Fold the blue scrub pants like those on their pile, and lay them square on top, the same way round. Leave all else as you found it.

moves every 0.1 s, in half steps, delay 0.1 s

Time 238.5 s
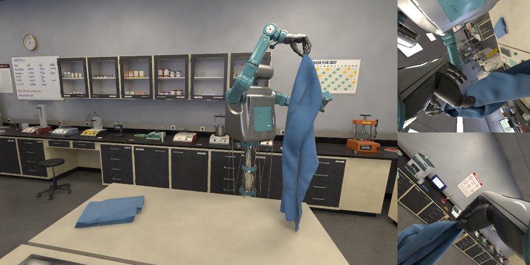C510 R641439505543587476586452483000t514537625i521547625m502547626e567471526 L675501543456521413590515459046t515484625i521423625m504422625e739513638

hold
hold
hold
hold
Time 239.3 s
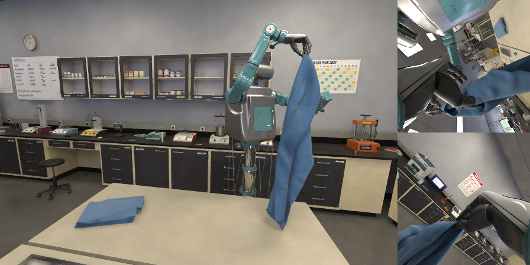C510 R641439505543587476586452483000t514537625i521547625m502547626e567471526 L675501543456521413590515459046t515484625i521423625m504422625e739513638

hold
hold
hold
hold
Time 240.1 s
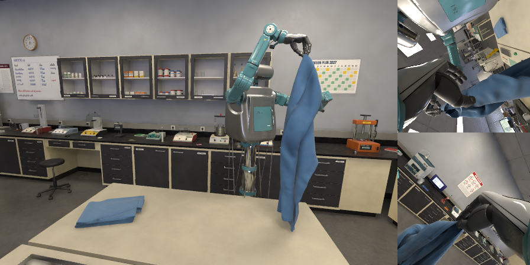C510 R641439505543587476586452483000t514537625i521547625m502547626e567471526 L675501543456521413590515459046t515484625i521423625m504422625e739513638

hold
hold
hold
hold
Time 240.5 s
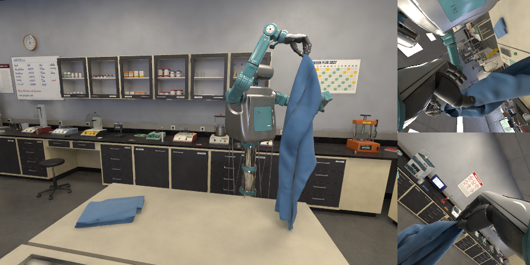C510 R641439505543587476586452483000t514537625i521547625m502547626e567471526 L675501543456521413590515459046t515484625i521423625m504422625e739513638

hold
hold
hold
hold
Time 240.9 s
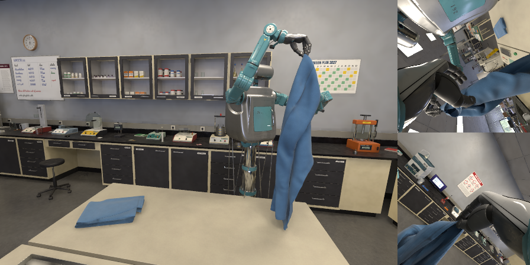C510 R641439505543587476586452483000t514537625i521547625m502547626e567471526 L675501543456521413590515459046t515484625i521423625m504422625e739513638

hold
hold
hold
hold
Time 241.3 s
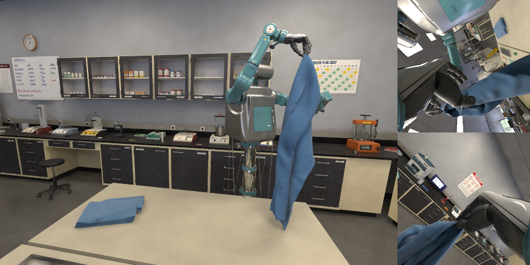C510 R641439505543587476586452483000t514537625i521547625m502547626e567471526 L675501543456521413590515459046t515484625i521423625m504422625e739513638

hold
hold
hold
hold
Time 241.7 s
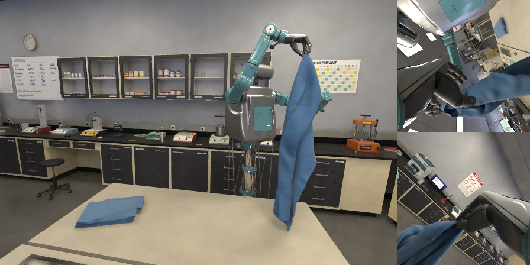C510 R641439505543587476586452483000t514537625i521547625m502547626e567471526 L675501543456521413590515459046t515484625i521423625m504422625e739513638

hold
hold
hold
hold
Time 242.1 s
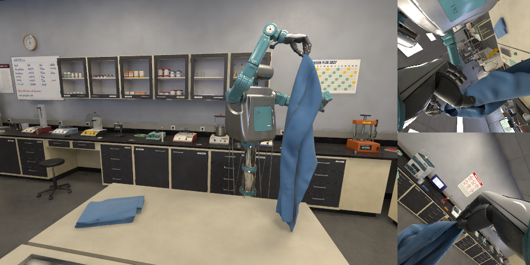C510 R641439505543587476586452483000t514537625i521547625m502547626e567471526 L675501543456521413590515459046t515484625i521423625m504422625e739513638

hold
hold
hold
hold
